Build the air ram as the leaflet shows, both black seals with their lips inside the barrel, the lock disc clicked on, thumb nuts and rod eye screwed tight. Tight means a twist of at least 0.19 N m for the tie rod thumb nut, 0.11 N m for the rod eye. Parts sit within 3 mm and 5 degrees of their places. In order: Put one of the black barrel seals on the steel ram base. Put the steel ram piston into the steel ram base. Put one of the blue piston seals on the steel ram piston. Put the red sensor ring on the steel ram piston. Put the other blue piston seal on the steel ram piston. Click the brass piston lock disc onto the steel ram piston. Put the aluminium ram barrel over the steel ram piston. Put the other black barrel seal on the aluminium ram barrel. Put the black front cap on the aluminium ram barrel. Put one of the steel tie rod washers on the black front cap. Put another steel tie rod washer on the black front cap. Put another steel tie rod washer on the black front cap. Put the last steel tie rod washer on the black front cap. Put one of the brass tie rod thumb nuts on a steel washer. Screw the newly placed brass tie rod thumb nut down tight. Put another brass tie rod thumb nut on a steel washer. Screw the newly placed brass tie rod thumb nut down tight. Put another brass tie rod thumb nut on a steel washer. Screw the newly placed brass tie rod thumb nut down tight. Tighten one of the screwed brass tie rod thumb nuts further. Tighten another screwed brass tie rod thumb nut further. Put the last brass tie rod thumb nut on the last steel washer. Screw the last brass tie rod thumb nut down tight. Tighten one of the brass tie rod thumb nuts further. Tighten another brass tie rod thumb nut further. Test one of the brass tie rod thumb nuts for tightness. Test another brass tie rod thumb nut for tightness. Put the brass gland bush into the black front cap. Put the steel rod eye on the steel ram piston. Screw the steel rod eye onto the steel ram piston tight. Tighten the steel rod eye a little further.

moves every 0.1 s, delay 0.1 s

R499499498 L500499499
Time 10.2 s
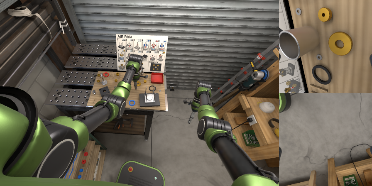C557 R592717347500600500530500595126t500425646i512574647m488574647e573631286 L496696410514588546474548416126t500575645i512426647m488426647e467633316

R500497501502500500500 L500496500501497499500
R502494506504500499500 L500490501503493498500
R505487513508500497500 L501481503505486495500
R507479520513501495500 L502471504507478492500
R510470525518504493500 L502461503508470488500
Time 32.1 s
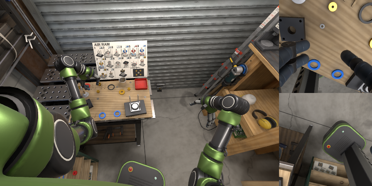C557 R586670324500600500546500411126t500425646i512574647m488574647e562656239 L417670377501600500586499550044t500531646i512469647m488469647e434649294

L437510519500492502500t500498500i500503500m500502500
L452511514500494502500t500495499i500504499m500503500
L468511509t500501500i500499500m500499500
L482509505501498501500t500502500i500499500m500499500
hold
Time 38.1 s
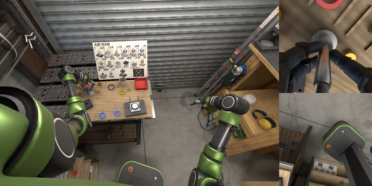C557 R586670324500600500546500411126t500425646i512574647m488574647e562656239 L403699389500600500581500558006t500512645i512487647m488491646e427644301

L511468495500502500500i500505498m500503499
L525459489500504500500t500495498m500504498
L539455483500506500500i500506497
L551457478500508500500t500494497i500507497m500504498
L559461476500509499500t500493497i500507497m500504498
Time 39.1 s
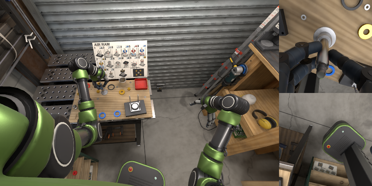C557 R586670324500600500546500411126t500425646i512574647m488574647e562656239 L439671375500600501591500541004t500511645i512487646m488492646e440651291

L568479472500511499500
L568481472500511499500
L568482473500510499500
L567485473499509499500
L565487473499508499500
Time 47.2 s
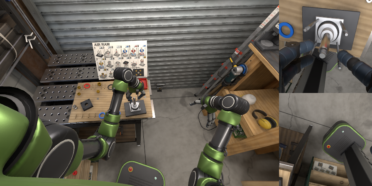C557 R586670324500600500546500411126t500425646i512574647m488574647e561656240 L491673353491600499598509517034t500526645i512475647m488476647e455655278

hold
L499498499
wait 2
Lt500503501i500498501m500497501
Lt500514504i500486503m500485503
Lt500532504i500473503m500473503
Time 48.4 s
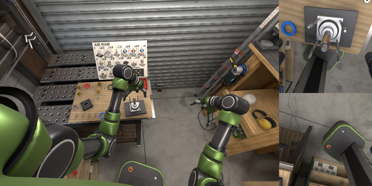C557 R586670324500600500546500411126t500425646i512574647m488574647e561656240 L491669353491600498598509517126t500573646i512428648m488428647e456655279

hold
L493493497500498500500t500491500i500508500m500508500
L485486494500497500500t500488500i500512500m500512500
L469482489500495499500t500490499i500510499m500511500
L456483485500493498500t500490499i500509499m500511500
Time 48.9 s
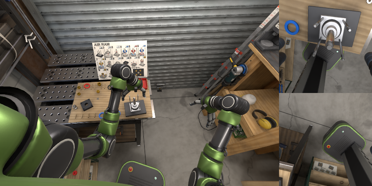C557 R586670324500600500546500411126t500425646i512574647m488574647e561656240 L488667352491600498598509519112t500566646i512436648m488436647e455655279

L446494482501491498500t500489499i500510499m500511499
L444509481501490498500t500488500i500511500m500511500
L449530483501492497500t500488500i500512500m500512500
L456548485501495497500t500488495i500512496m500513494
L467562489501500497500t500488491i500512492m500512491
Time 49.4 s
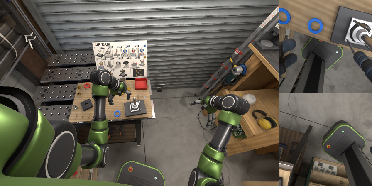C557 R586670324500600500546500411126t500425646i512574647m488574647e562656240 L467670346496600499595504531079t500549645i512452647m488453646e449657269

L478567492501504498500t500486485i500513485m500513485
L487562495501507498500t500496498i500502499m500501500
L493553496501508499500t500495499i500503499m500502499
L497539497501507499500t500498497i500502497m500501498
L499526498501506499500t500498497i500503497m500503497
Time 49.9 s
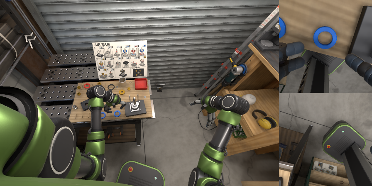C557 R586670324500600500546500411126t500425646i512574647m488574647e561656240 L459696344499600499597501524053t500535636i512465638m488465637e448658256

L500514498t500497498i500502498m500502498
Lt500499497i500501496m500501496
L500501499t500501500i500499500m500499500
Lt500499499i500501500m500501500
Lt500501500i500499500m500499500
Lt500498498i500502498m500502498
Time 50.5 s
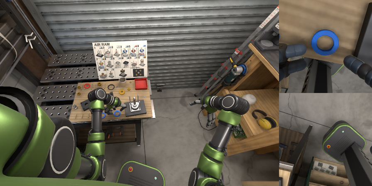C557 R586670324500600500546500411126t500425646i512574647m488574647e561656240 L459701343500600500598500520047t500532632i512468634m488468633e449658255

Lt500496498i500503498m500503498
L499504500t500492497i500506498m500506498
L498513500t500499498i500502498m500501498
L498521500500499501500t500504500i500498499m500498499
L499523500
L500520500
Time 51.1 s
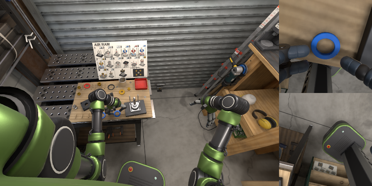C557 R586670324500600500546500411126t500425646i512574647m488574647e561656240 L458705344500600500598500520041t500529629i512471631m488471630e449658255

L500515499
L500510499
hold
hold
hold
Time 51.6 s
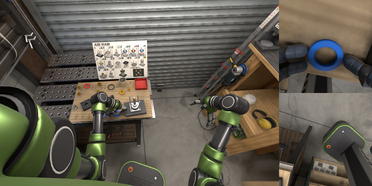C557 R586670324500600500546500411126t500425646i512574647m488574647e561656240 L458711344499600500598501521046t500532630i512469631m488469630e449658254

hold
Lt500495500i500505500m500505500
L500500499
Lt500495500i500505500m500505500
Lt500495500i500505500m500505500
Lt500499500i500501500m500501500
Lt500496498i500503499m500503499
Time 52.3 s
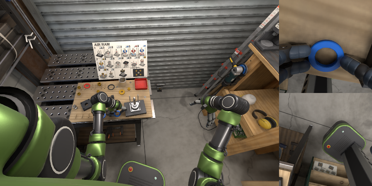C557 R586670324500600500546500411126t500425646i512574647m488574647e561656240 L458711344499600500598501521037t500527630i512473631m488473631e449658254

Lt500496498i500503498m500503498
Lt500494498i500505498m500505498
hold
Lt500494498i500506498m500506498
Lt500493498
hold
Lt500492497i500507498m500507498
hold
Lt500491496i500508497m500508497
hold
L499500499t500490495i500509496m500509496
L499496499
L500490499t500489495i500510496m500510496
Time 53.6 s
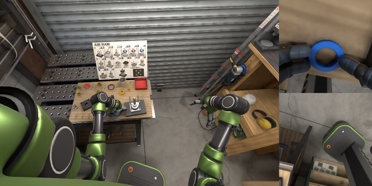C557 R586670324500600500546500411126t500425646i512574647m488574647e561656240 L458711344499600500598501521035t500526629i512474631m488473631e449658254

L501479499
L503468500t500487494i500511496m500511496
L509454502500501500500
L516444504
L524438507500501499500
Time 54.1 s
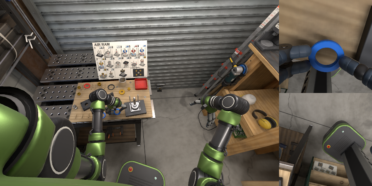C557 R586670324500600500546500411126t500425646i512574647m488574647e562656240 L460699344499600500598501520035t500526629i512474631m488473631e448658256

L531438510500501499500
L538441512500502499500
L543445513
L545453513
L545463513
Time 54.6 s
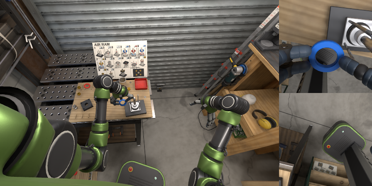C557 R586670324500600500546500411126t500425646i512574647m488574647e561656240 L473676349500600501598500519035t500526629i512474631m488473631e449657267

L539479511
L532492509500501499500
L521504505
L511510502
L504509500
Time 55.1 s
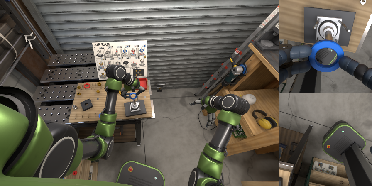C557 R586670324500600500546500411126t500425646i512574647m488574647e561656240 L489667353500600500598500518035t500526629i512474631m488473631e453655278

L500505499500500500500
hold
hold
hold
L499508500502500499500
L498517500503500499500
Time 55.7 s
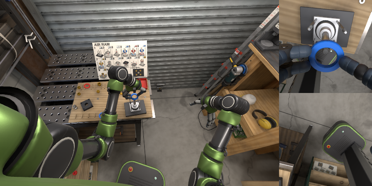C557 R586670324500600500546500411126t500425646i512574647m488574647e561656240 L490670354500600500598500517035t500526629i512474631m488473631e454655277

L498527500
L498532499
L499536499
L500537499
L500535499
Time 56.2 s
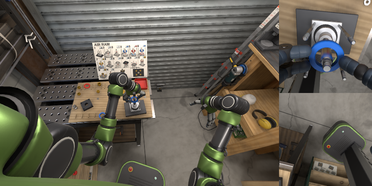C557 R586670324500600500546500411126t500425646i512574647m488574647e561656240 L490681354501600502598499517035t500526629i512474631m488473631e452656272

L500531498
L499524498
L499517498
L499509499
hold
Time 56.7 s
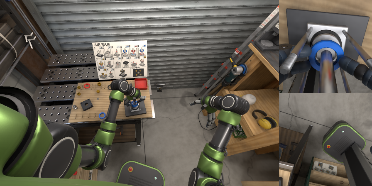C557 R586670324500600500546500411126t500425646i512574647m488574647e561656240 L490694354501600502598499517035t500526629i512474631m488473631e451657268

hold
hold
Lt500490496i500508497m500508498
Lt500497499i500503499m500503499
Lt500501500i500499500m500499500
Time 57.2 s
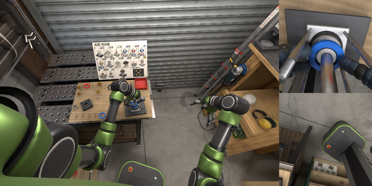C557 R586670324500600500546500411126t500425646i512574647m488574647e561656240 L489695354501600503598499517035t500526629i512474631m488473631e451657267

Lt500502500i500498500m500498500
Lt500504500i500496500m500496500
Lt500505500i500495500m500496500
L500500499
hold
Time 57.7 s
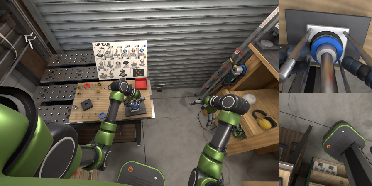C557 R586670324500600500546500411126t500425646i512574647m488574647e561656240 L489695354501600503598499517044t500531629i512469631m488470631e451657267

L500499499
L500495499t500501501
L500490499
L500481499t500501500
L499472499
L499464499
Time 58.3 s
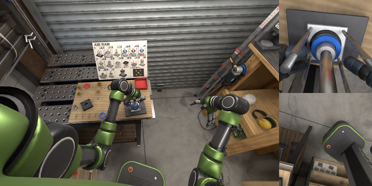C557 R586670324500600500546500411126t500425646i512574647m488574647e561656240 L490692354501600503598499517046t500532630i512469631m488469631e451657268

L499460499
L500459499
L499461499
L496469501500499500500
L491478504500498501500
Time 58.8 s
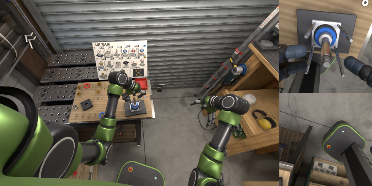C557 R586670324500600500546500411126t500425646i512574647m488574647e561656240 L490676354501600503598499517047t500533629i512469631m488469631e452656273

L479488510500495501500
L466495516501493501500
L450500524501489501500
L438504530502486502500
L431507534502483503500
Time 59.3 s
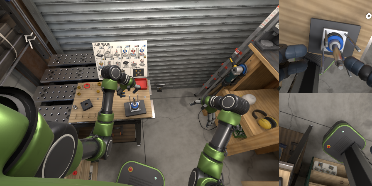C557 R586670324500600500546500411126t500425646i512574647m488574647e561656240 L479670360500600504597499525047t500533629i512469631m488469631e451655278

L428509535502481504500
L429511536502479504500
L429512535502478505500
L430514535502478505500
L431515534502478505500
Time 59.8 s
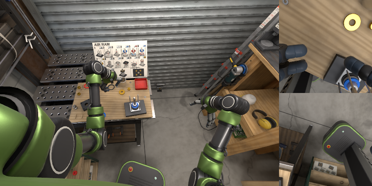C557 R586670324500600500546500411126t500425646i512574647m488574647e561656240 L450674375495600505586502551047t500533629i512469631m488469631e445653285

L431516534502478505500
L431518535502478506500
L431520535502478506500
L432523535501479505500
L434525534501481505500
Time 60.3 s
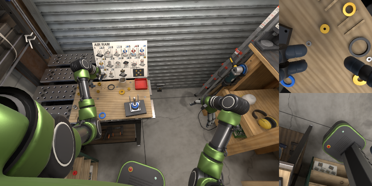C557 R586670324500600500546500411126t500425646i512574647m488574647e562656239 L420682391486599503564507576047t500533629i512469631m488469631e438649295

L438528532501483505500
L449529526501486504500
L461529519501489503500
L476525512501493502500
L487520506501496502500
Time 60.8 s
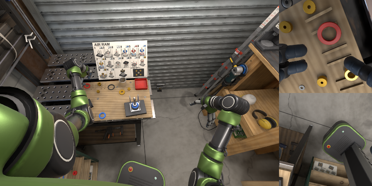C557 R586670323500600500546500411126t500425646i512574647m488574647e562656239 L395694403481598498544510590047t500533629i512469631m488469631e429640307

L496512502
L499505500
hold
hold
hold
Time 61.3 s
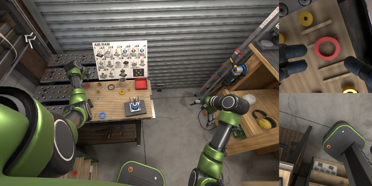C557 R586670323500600500546500411126t500425646i512574647m488574647e562656239 L391700406480598498540510591047t500533629i512469631m488469631e427638310

hold
hold
L502498499
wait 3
L503505498
L504512498
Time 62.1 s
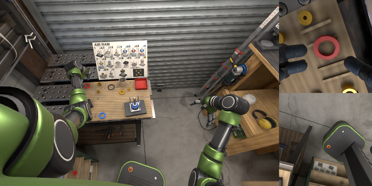C557 R586670324500600500546500411126t500425646i512574647m488574647e562656239 L391700406480598498540510591047t500533629i512469631m488469631e427638310

L503518498500499500500
L501519499
L500517499
L499513498
L499509498
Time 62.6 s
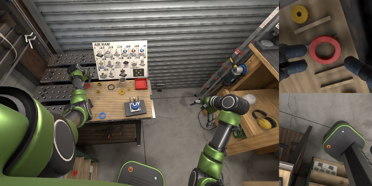C557 R586670324500600500546500411126t500425646i512574647m488574647e562656239 L392707406480598498539510591047t500533629i512469631m488469631e427637310

L498507498
hold
hold
hold
Lt500496500i500503499m500504499
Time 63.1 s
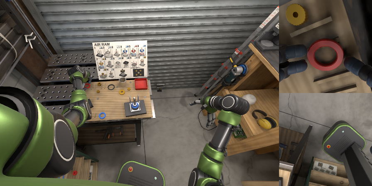C557 R586670324500600500546500411126t500425646i512574647m488574647e562656239 L391710405480598498539510591047t500533629i512469631m488469631e427637311

L501499499t500495500i500504499m500505499
Lt500495500i500505500m500505500
Lt500495500i500505500m500505500
Lt500500501i500505500m500505500
Lt500498499i500502499m500501499
Lt500496498i500502499m500502499
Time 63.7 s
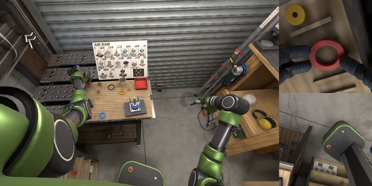C557 R586670324500600500546500411126t500425646i512574647m488574647e562656239 L391710406480598498539510591035t500527629i512474631m488475630e427637311

Lt500494498i500504499m500503499
Lt500494498i500505498m500504499
Lt500494498
Lt500493498i500506498m500505499
Lm500506498
hold
Lt500492496i500508497
hold
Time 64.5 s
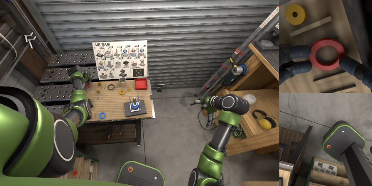C557 R586670324500600500546500411126t500425646i512574647m488574647e562656239 L391710406480598498539510591035t500526629i512474631m488475630e427637311

Lt500490496m500507497
hold
L500497498t500489496i500509497m500508497
L500493498
L503483497500501500500t500488495i500510496m500509496
L508472495500503500500
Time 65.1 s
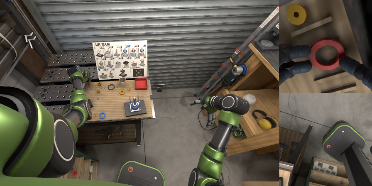C557 R586670323500600500546500411126t500425646i512574647m488574647e562656239 L391709405480598498539510591035t500526629i512474631m488475630e427637311

L519463489500507499500
L533457482500510498500
L546457475500513497500
L556460470499515497500
L560465467499517496500
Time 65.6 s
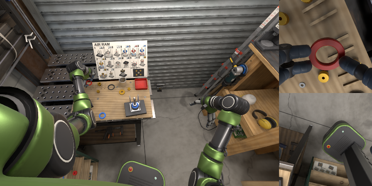C557 R586670323500600500546500411126t500425646i512574647m488574647e562656239 L406692398482598502553508584034t500526629i512474631m488475630e434645300

L563469466499519496500
L564472466499520496500
L564475466498520496500
L565477466498521495500
L566479465497521495500
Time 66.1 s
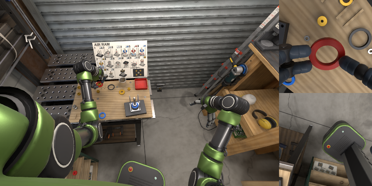C557 R586670324500600500546500411126t500425646i512574647m488574647e562656239 L430681385488599505573506568034t500526629i512474631m488476630e440651291

L566480465497521495500
L567481465497521496500
L567483465497520496500
L567484465497520496500
L567486465497518496500
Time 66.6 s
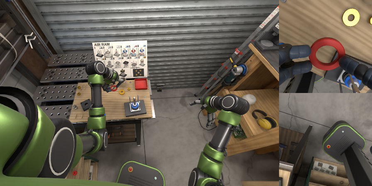C557 R586670324500600500546500411126t500425646i512574647m488574647e561656240 L458673371494600504590503543034t500526629i512474631m488476630e447654283

L566487465497517496500
L561490467497515497500
L553494471498512497500t500487494i500511495m500510495
L542498477498509498500
L530501484
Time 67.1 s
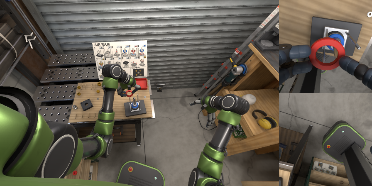C557 R586670324500600500546500411126t500425646i512574647m488574647e561656240 L484669357499600502598501521034t500526629i512474631m488476630e452655279

L518503490499503499500
hold
hold
hold
hold
hold
